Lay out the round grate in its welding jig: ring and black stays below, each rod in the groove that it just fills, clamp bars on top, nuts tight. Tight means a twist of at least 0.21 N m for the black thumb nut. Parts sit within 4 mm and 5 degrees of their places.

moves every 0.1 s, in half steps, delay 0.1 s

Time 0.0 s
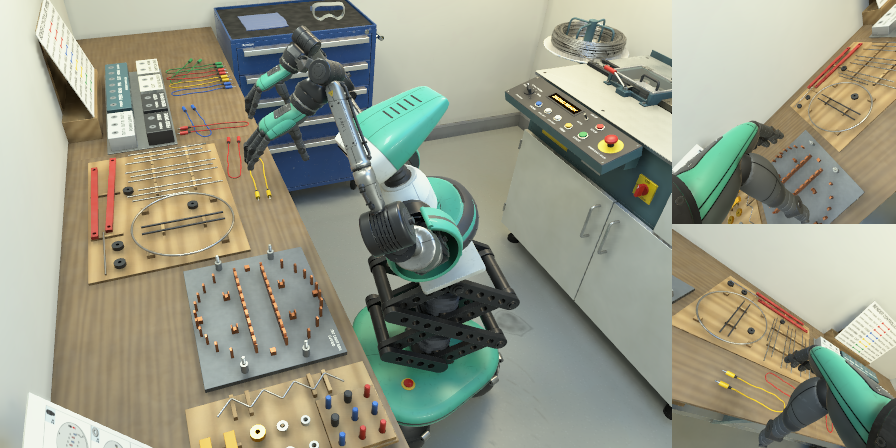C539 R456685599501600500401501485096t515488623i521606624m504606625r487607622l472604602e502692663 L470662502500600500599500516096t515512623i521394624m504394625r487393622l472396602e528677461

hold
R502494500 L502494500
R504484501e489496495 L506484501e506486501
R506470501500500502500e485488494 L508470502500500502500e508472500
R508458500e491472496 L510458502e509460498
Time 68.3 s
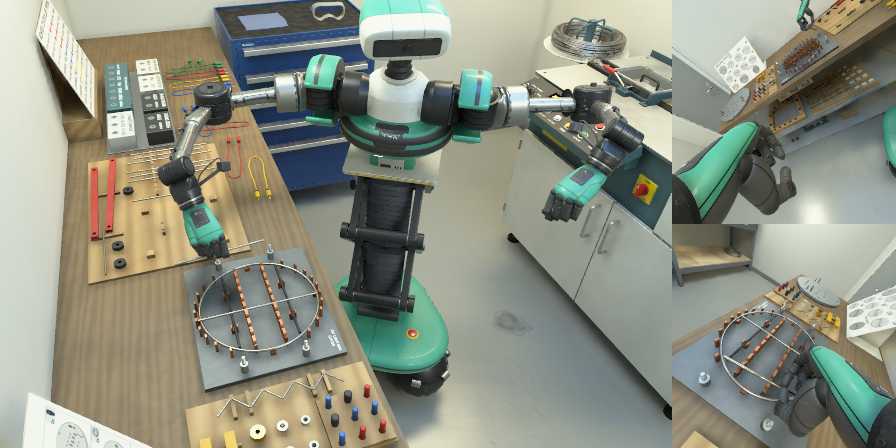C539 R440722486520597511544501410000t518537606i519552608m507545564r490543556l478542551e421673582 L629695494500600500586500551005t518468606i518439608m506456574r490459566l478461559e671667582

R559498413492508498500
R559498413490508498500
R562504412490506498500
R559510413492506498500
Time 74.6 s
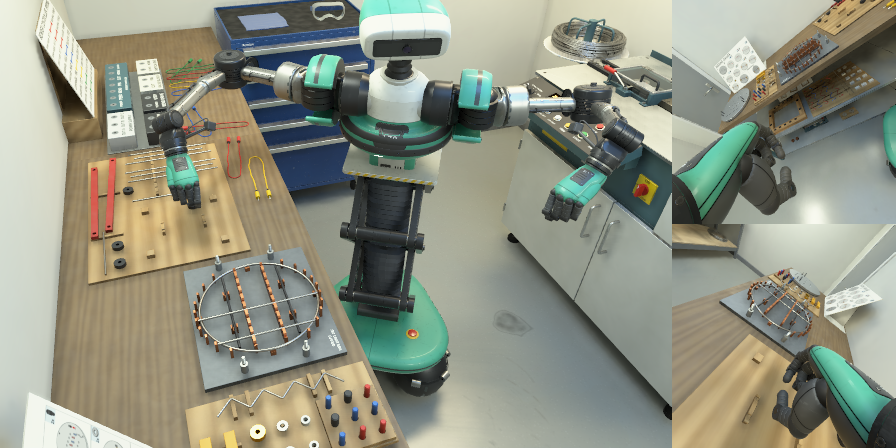C539 R409722542507600498536496407004t518533606i518561608m507543574r490541566l478539559e424671640 L629695494500600500586500551005t518468606i518439608m506456574r490459566l478461559e671666582

R446500592
R443500594501500504500
R443502594501500504500
R446502592501500504500
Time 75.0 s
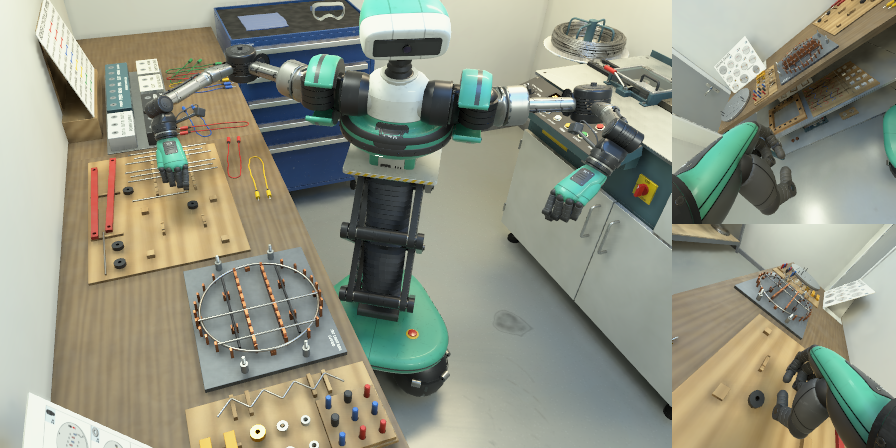C539 R396722565504600499536498407004t518533606i518561608m507543574r490541566l478539559e432671653 L629695494500600500586500551005t518468606i518439608m506456574r490459566l478461559e671666582

R446506590501500504500
R450516585
R456524576503500503500
R466526558503500503500
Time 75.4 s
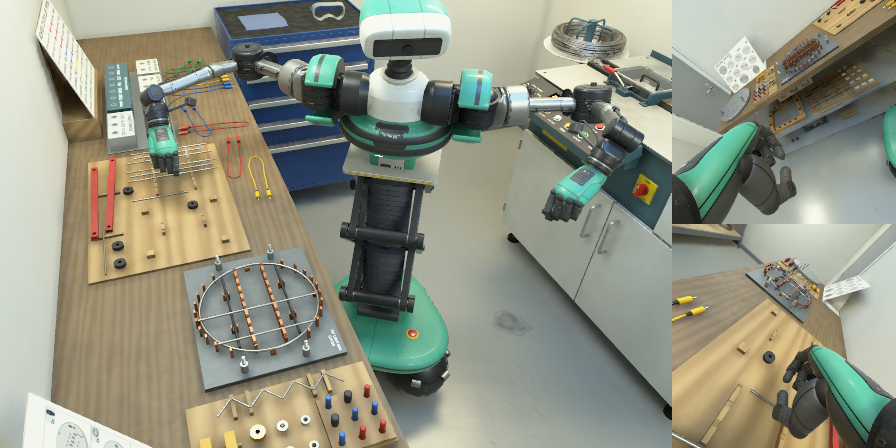C539 R385725583501600499536499407004t518533606i518561608m507543574r490541566l478539559e436672658 L629695494500600500586500551005t518468606i518439608m506456574r490459566l478461559e671666582

R477522538501500502500
R487516522
R493510513
R496506507
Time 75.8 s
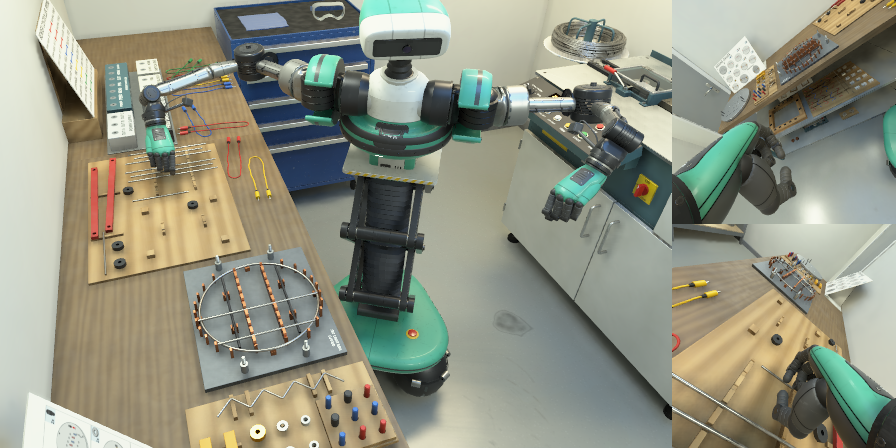C539 R381729589500600500536500407004t518533606i518561608m507543574r490541566l478539559e436673658 L629695494500600500586500551005t518468606i518439608m506456574r490459566l478461559e671666582

R497502505
hold
R500500500
hold
hold
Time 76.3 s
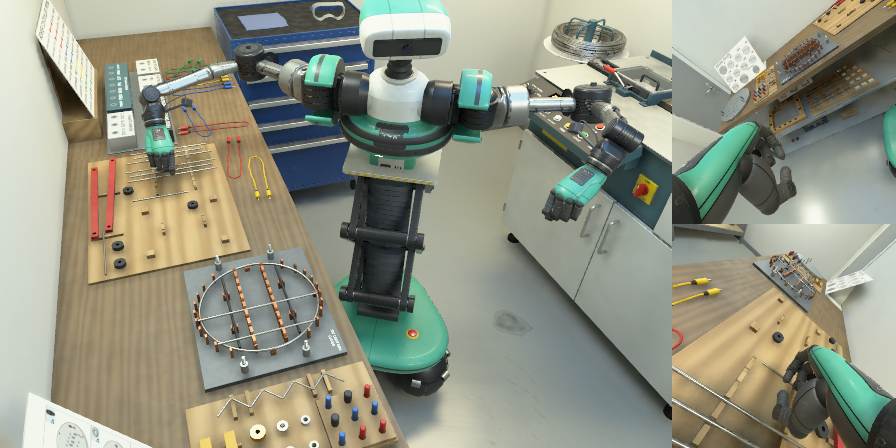C539 R381729589500600500536500407004t518533606i518561608m507543574r490541566l478539559e436673658 L629695494500600500586500551005t518468606i518439608m506456574r490459566l478461559e671666582

hold
R499506514509502498500
R498514528518502492500
R497522540525504487500
R496528544530506484500
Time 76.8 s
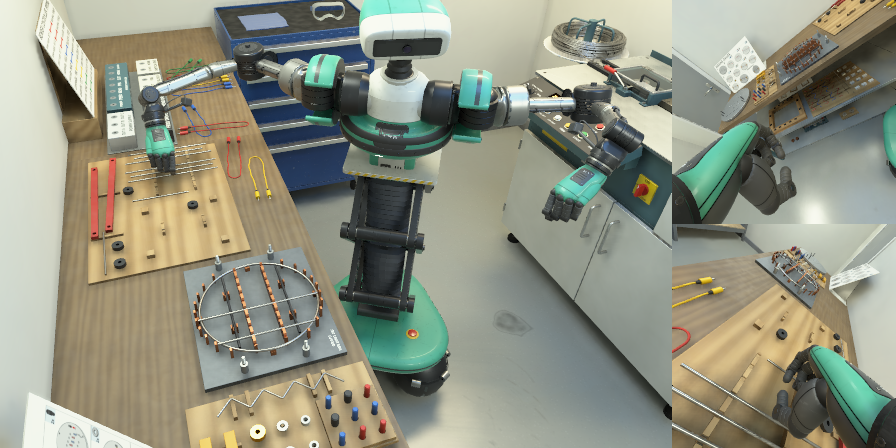C539 R381731593503600506535505406004t518533606i518561608m507543574r490541566l478539559e435671658 L629695494500600500586500551005t518468606i518439608m506456574r490459566l478461559e671666582

R496534534528506486500
R498536518521502490500
R498530508511500496500
R500520502504500499500
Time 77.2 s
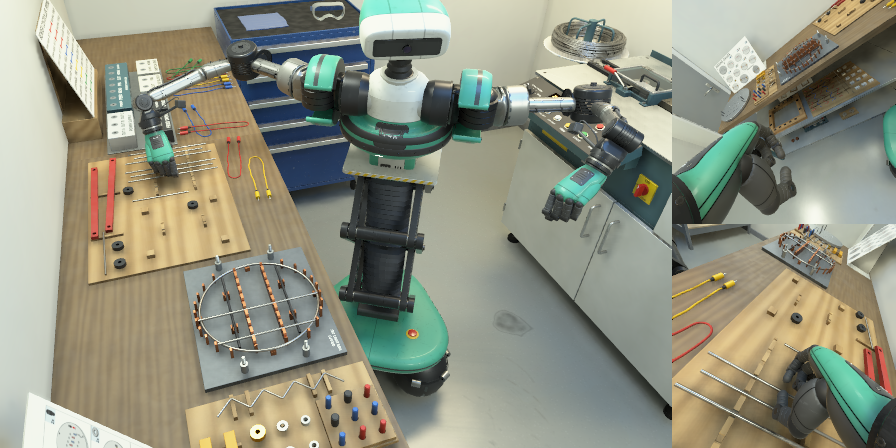C539 R381737600513596525533519408004t518533606i518561608m507543574r490541566l478539559e431669653 L629695494500600500586500551005t518468606i518439608m506456574r490459566l478461559e671666582

R500512500
R500506500
hold
R500500498
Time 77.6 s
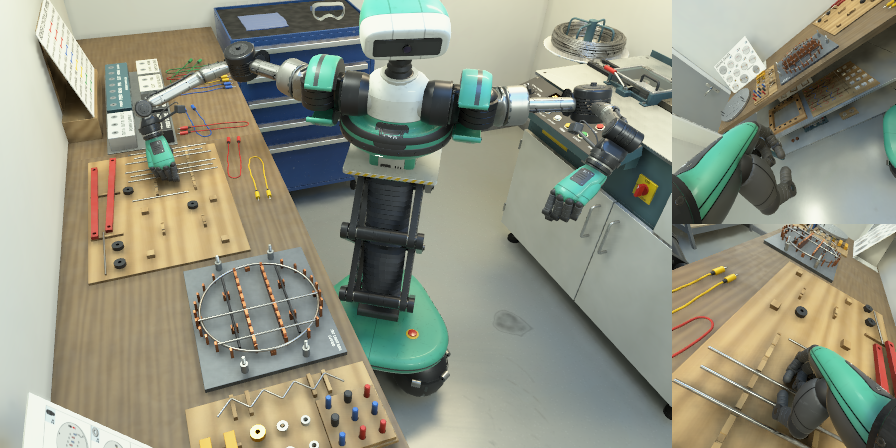C539 R381741601514595527533521408004t518533606i518561608m507543574r490541566l478539559e431670652 L629695494500600500586500551005t518468606i518439608m506456574r490459566l478461559e671666582

Rt500504501i501495500
R500500500
Rt500504500i501495500
Ri500495500
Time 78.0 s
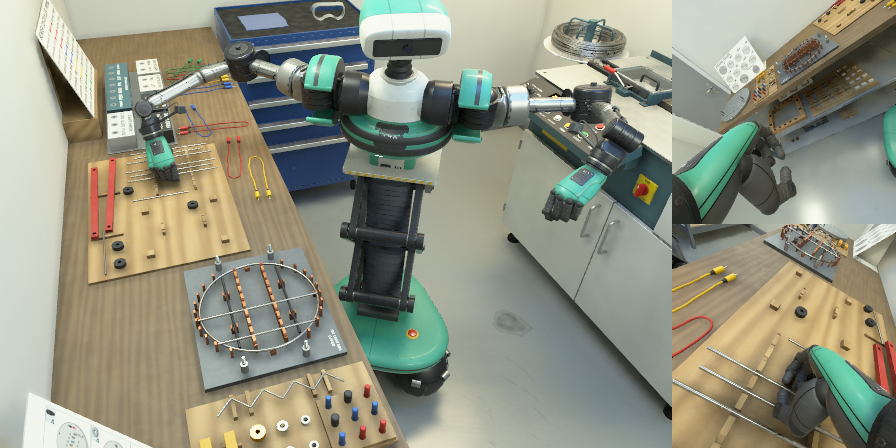C539 R381741601513595527533521408000t518536607i519557608m507543574r490541566l478539559e431670652 L629695494500600500586500551005t518468606i518439608m506456574r490459566l478461559e671666582

Ri500495500
Rt500501500i500498500
Rt500499499i500499498
Rt500501498i501497497m500500498r500500498l501500499
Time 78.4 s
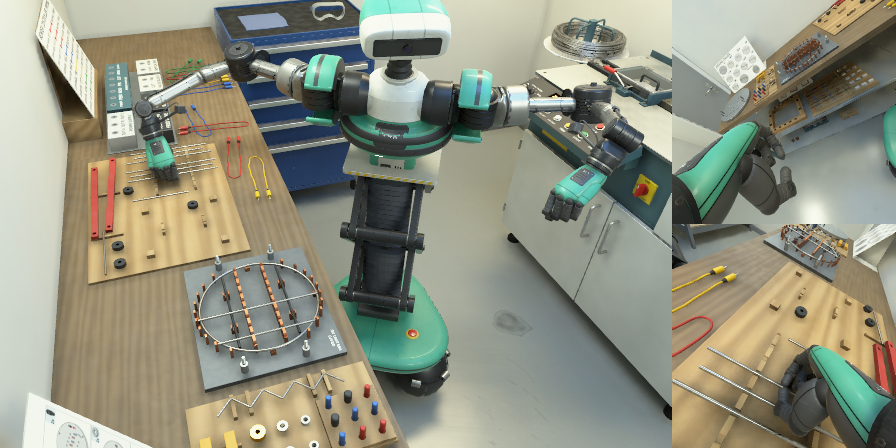C539 R381741601513596526533521408000t518537607i519554609m507543574r490541566l478539559e431670652 L629695494500600500586500551005t518468606i518439608m506456574r490459566l478461559e671666582

Rt501502497i501496497m500500497r500500497l501500497
Rt501504498
Rt500503499i500497499m500500497r500500497
Rt500502500m500500497r500500497l500500498
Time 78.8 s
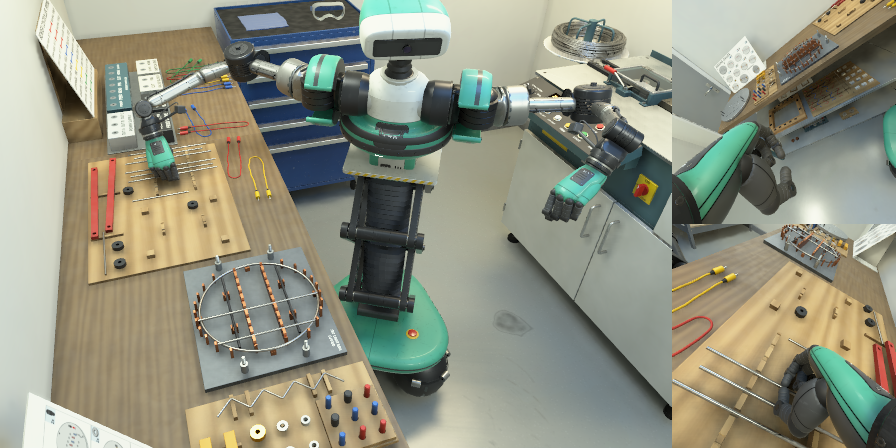C539 R381741601513596526533521408000t518538605i519553607m507543571r490541563l479539556e431670652 L629695494500600500586500551005t518468606i518439608m506456574r490459566l478461559e671666582

Rm500500497l500500498
R500492502m500500497r500500497l500501498
R500476502t500502499m500500497l500501498
R503448497r500501498e510496511
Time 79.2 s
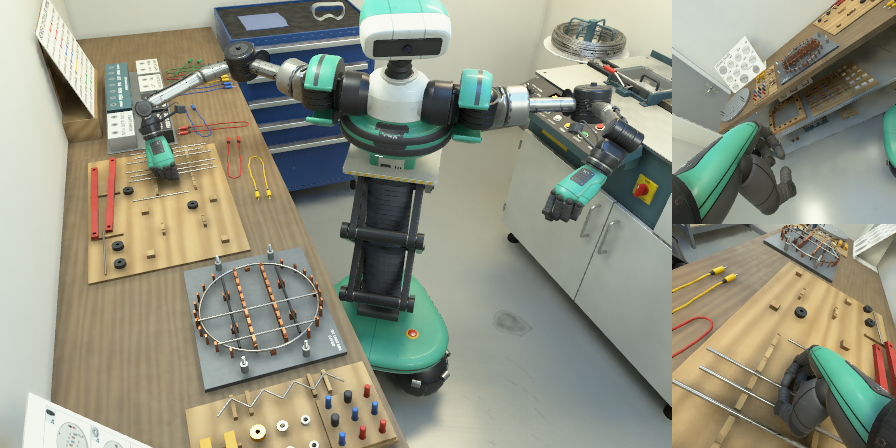C539 R381740601513595527533521408000t518538605i519553607m507544568r490540560l479540554e431669652 L629695494500600500586500551005t518468606i518439608m506456574r490459566l478461559e671666582

R507418489498500500500t500503499i501497499m500501498e508494510
R520416468r499501499l500501499
R537440437499500498500i501496498r499501498
R551468413499500498500t500504499m500500499l500501499
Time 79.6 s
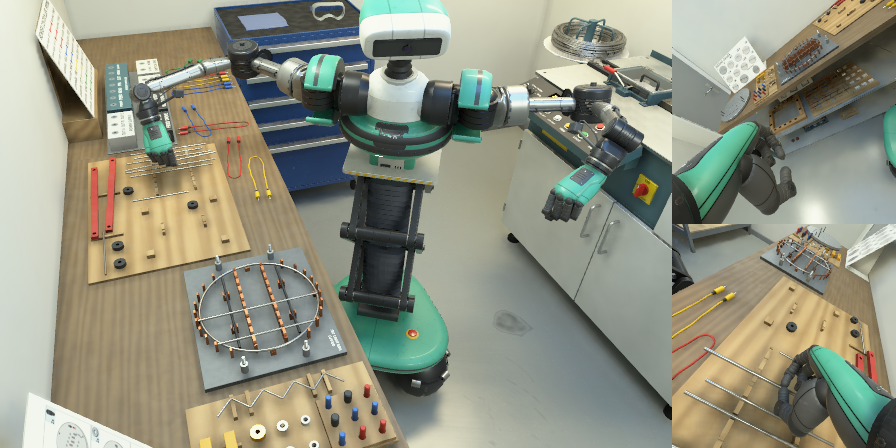C539 R382726598513596525533520408000t518538606i519552608m507544565r490541559l478541553e432668654 L629695494500600500586500551005t518468606i518439608m506456574r490459566l478461559e671666582

R555488404497500497500
R556498402t500504498r500501499
R556500402496502499500
R556498402496502499500
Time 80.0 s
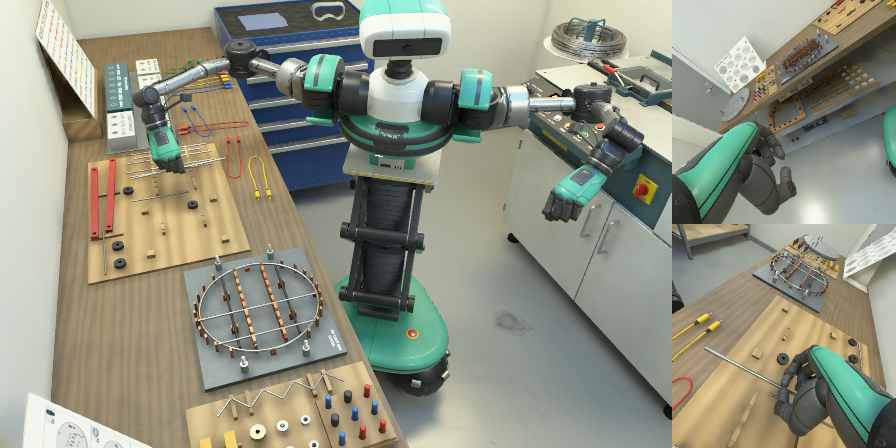C539 R395722575514596524533518407000t518538606i519552608m507544564r490542557l478542552e429667649 L629695494500600500586500551005t518468606i518439608m506456574r490459566l478461559e671666582

R557498402496500499500
R557498402496500499500
R556498402496500499500
R556498402496500499500
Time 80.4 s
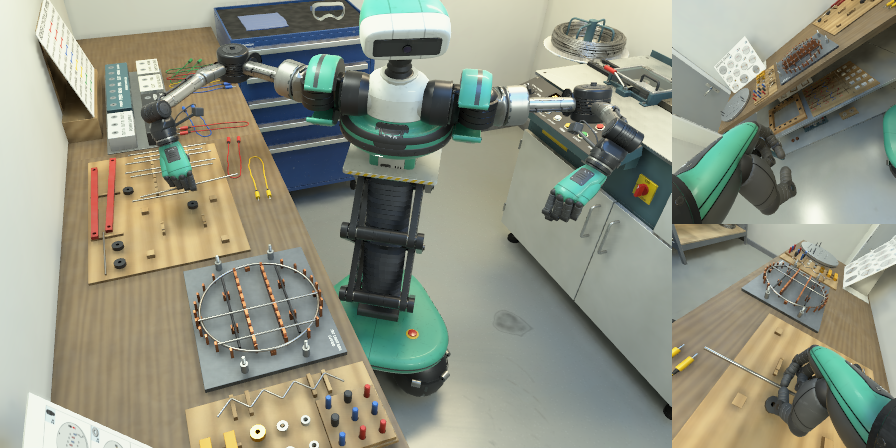C539 R407722554515596522533516407000t518538606i519552608m507544564r490543557l478542552e423668639 L629695494500600500586500551005t518468606i518439608m506456574r490459566l478461559e671666582

R556500402496500499500
R557500402496500499500
R557498402496500499500
R556498402496502499500
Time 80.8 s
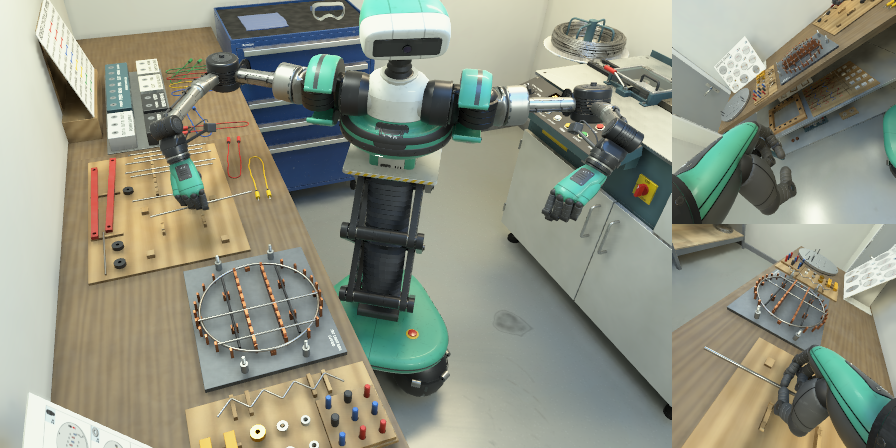C539 R420722533516597520533514407000t518538606i519552608m507544564r490543557l478542552e418670624 L629695494500600500586500551005t518468606i518439608m506456574r490459566l478461559e671666582

R555498404496502499500
R556498402494500499500
R556498402
R556498402496500499500
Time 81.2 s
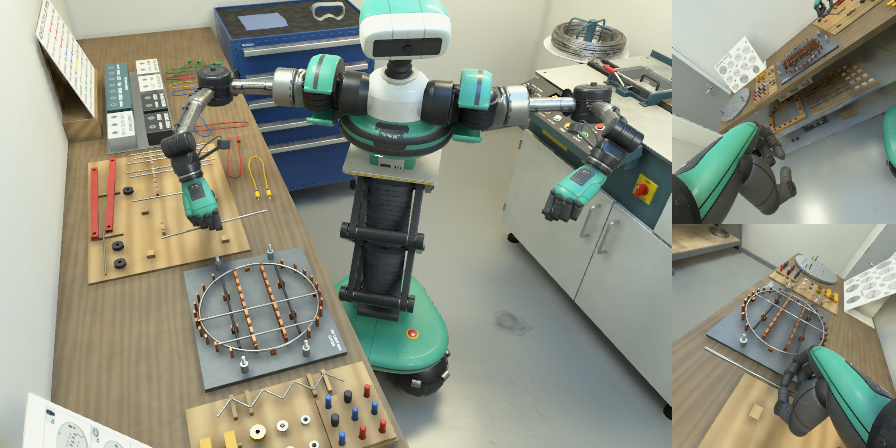C539 R430722514517597518533512406000t518538606i519552608m507544564r490543557l478542552e416672611 L629695494500600500586500551005t518468606i518439608m506456574r490459566l478461559e671666582

R557498402e510504414
R557498404496502501500e515500409
R556496402496502501500e523504411
R556500402496500499500e530504406
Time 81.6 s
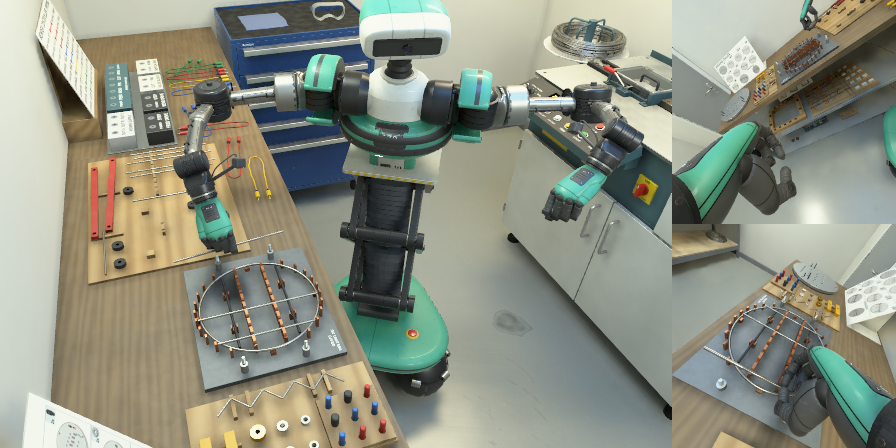C539 R444722491517597516533510406000t518538606i519552608m507544564r490543557l478542552e420674586 L629695494500600500586500551005t518468606i518439608m506456574r490459566l478461559e671667582

R554500402496500499500
R552512407496500501500
R549524411494500501500
R539534427
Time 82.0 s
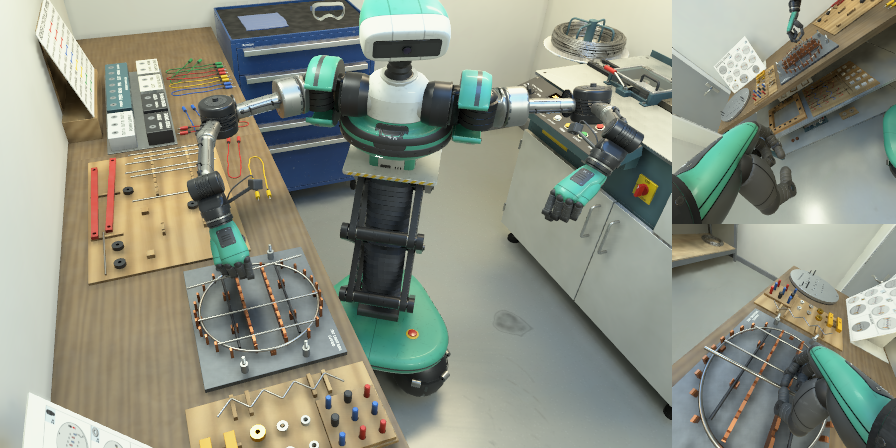C539 R456724470518597515533508406000t518538606i519552608m507544564r490543557l478542552e429676566 L629695494500600500586500551005t518468606i518439608m506456574r490459566l478461559e671667582

R526534451
R515526469
R508518483498502500500
R504510491
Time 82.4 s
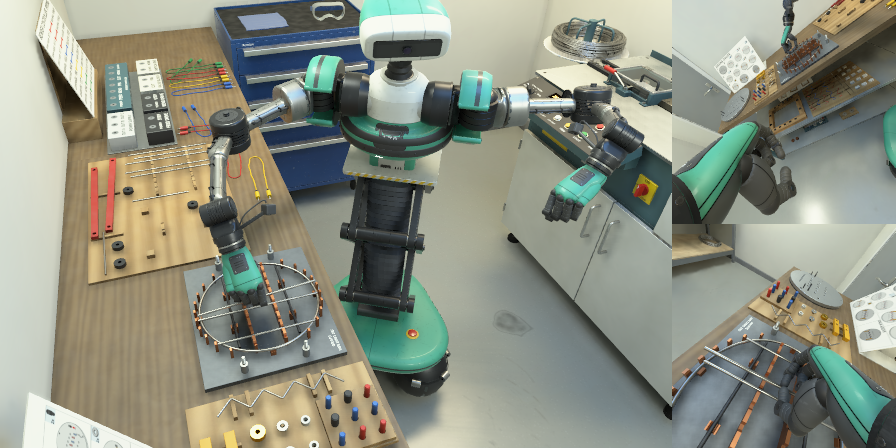C539 R462730460518597514534507406000t518538606i519552608m507544564r490543557l478542552e435678559 L629695494500600500586500551005t518468606i518439608m506456574r490459566l478461559e671667582

R501506494
R501502496
hold
R500500500
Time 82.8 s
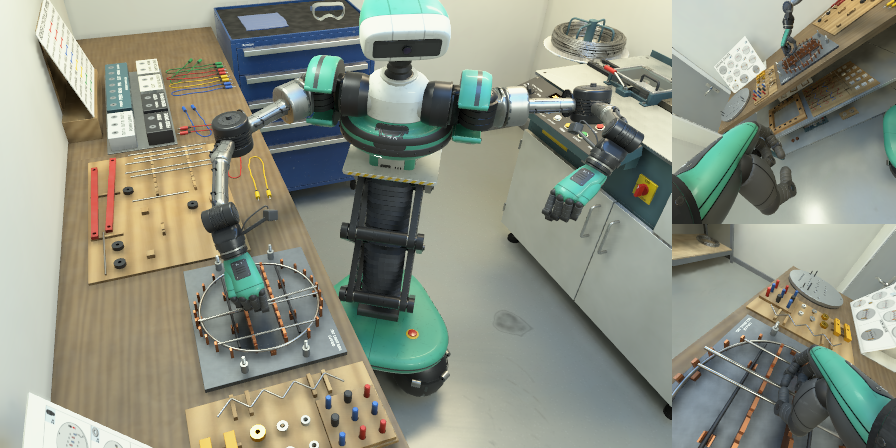C539 R463731459519597513533506406000t518538606i519552608m507544564r490543557l478542552e436679558 L629695494500600500586500551005t518468606i518439608m506456574r490459566l478461559e671667582

hold
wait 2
R500500498500500502500
R501504496497500503500
R503506495
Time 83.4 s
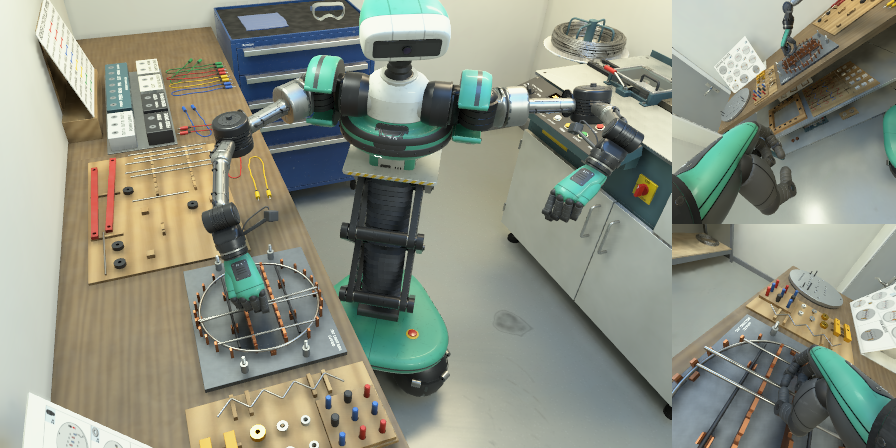C539 R463732458518598512533506406000t518538606i519552608m507544564r490543557l478542552e436679558 L629695494500600500586500551005t518468606i518439608m506456574r490459566l478461559e671667582

R504506493499502504500
R504506491499502504500
R505506495497502503500
R502510499497502503500
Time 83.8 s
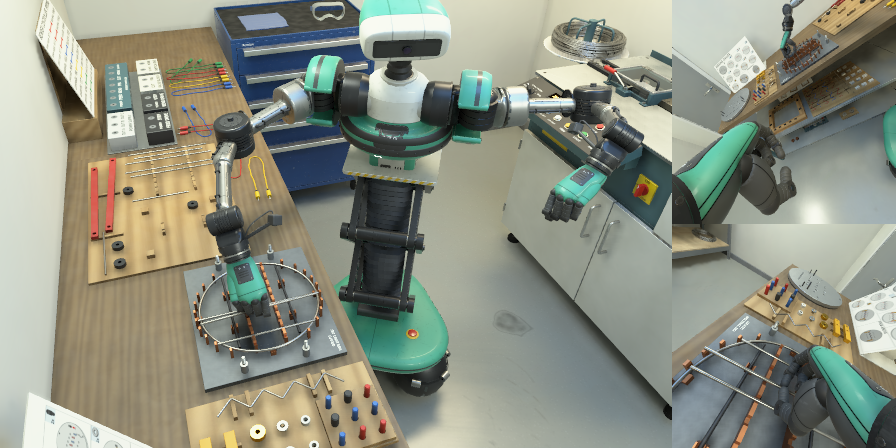C539 R463733457516598511532506405000t518538606i519552608m507544564r490543557l478542552e437680557 L629695494500600500586500551005t518468606i518439608m506456574r490459566l478461559e671667582

R500510500499502504500
R500512500499500504500
R500512500
R500512500500500502500
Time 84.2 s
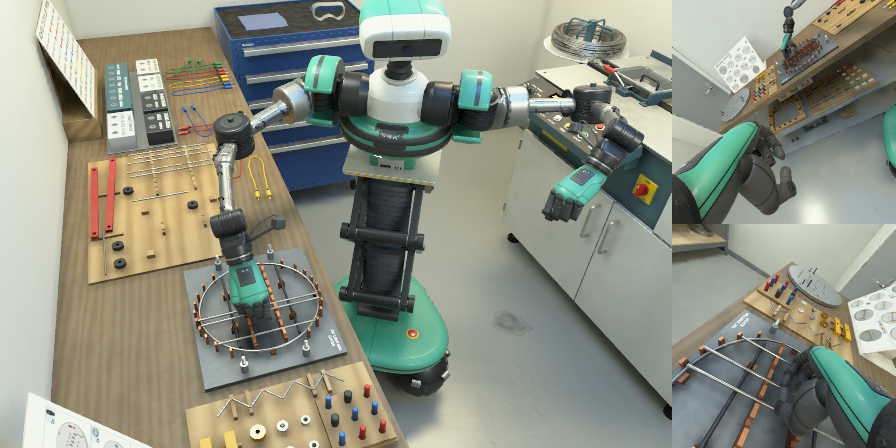C539 R463736457513599510531505405000t518538606i519552608m507544564r490543557l478542552e437680557 L629695494500600500586500551005t518468606i518439608m506456574r490459566l478461559e671667582

R500508500
R500506500
R500504500t501504498i500495497
hold
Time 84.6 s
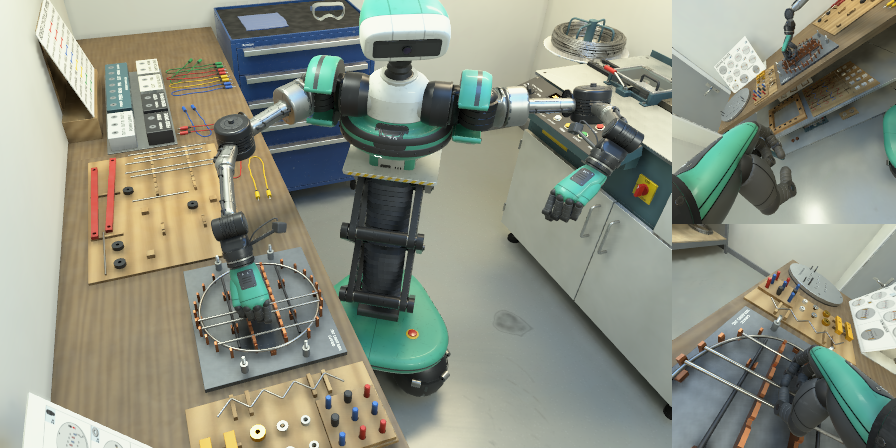C539 R463738456512599510531506405000t518538606i519552608m507544564r490543557l478542552e437681557 L629695494500600500586500551005t518468606i518439608m506456574r490459566l478461559e671667582

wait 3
Rt501503499i501496498
Rt500501499i500498499
Rt500499500i500501500
hold
Rt500498500i500502500
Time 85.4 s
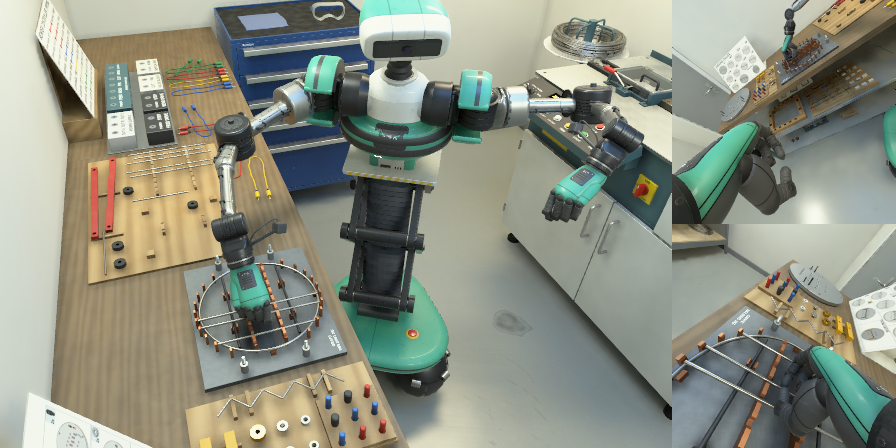C539 R463738456513599510531506405000t518537606i519552608m507544564r490543557l478542552e437681557 L629695494500600500586500551005t518468606i518439608m506456574r490459566l478461559e671667582

Rt500497500i500503500
Rt500495501i499507500m500499504r500500503l500499502
Rt500497500m500500506r500500504l501497503
Rt500499500m499500506r500499504l500499503
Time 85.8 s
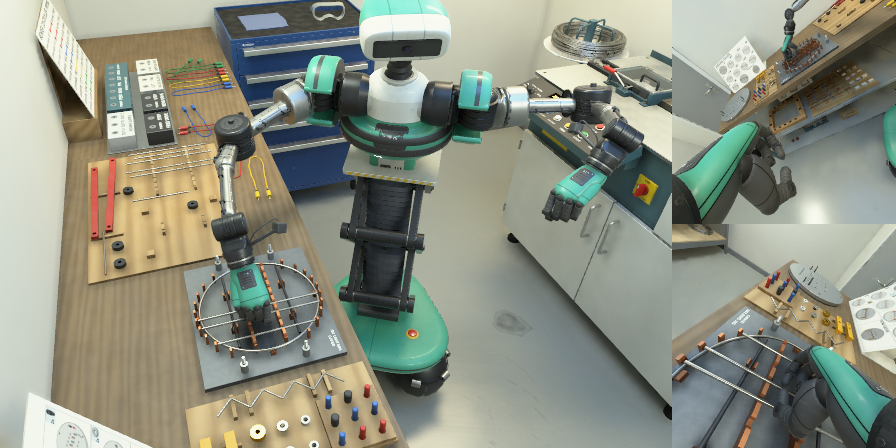C539 R463738456512599510531506405002t518534606i519558608m507544566r490543558l478541553e437681557 L629695494500600500586500551005t518468606i518439608m506456574r490459566l478461559e671667582

Rm499500506r500498506
Rm500499504l500500502
R500486502r500498503
R500468502m500500502r500500502e495480503
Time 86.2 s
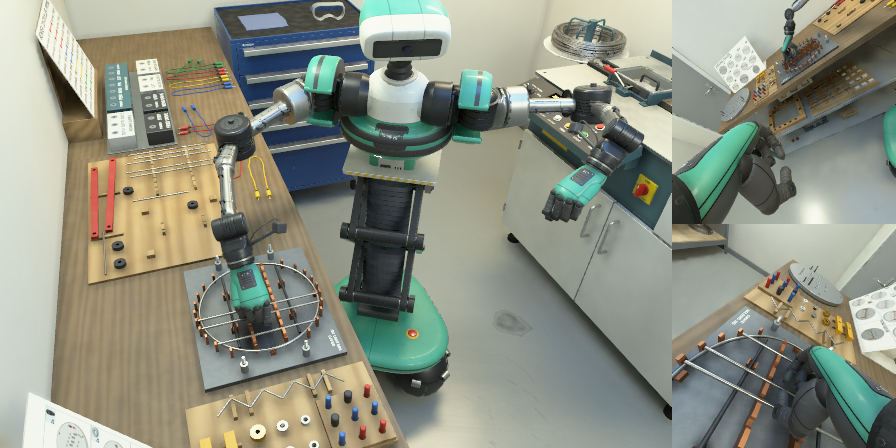C539 R464738456512599510531506405003t518533606i518561608m506543573r490541564l478540556e437681557 L629695494500600500586500551005t518468606i518439608m506456574r490459566l478461559e671667582

R493442511l500500502e487468511
R488422524500500502500r500500501
R472432551
R455462578500498502500l501500501
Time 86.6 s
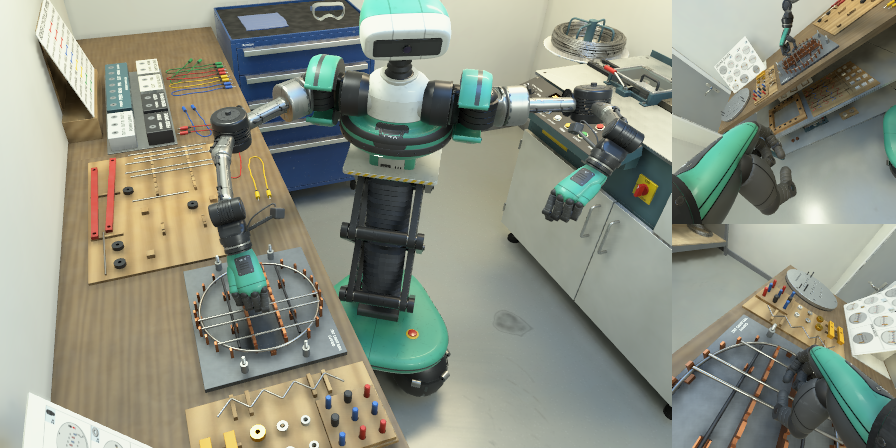C539 R462725460512599509531505405003t518533606i518561608m506543574r490540566l478540558e432674563 L629695494500600500586500551005t518468606i518439608m506456574r490459566l478461559e671666582

R443484594498498501500l501500501
R443496598
R443500598500498502500
R443502598l500499501
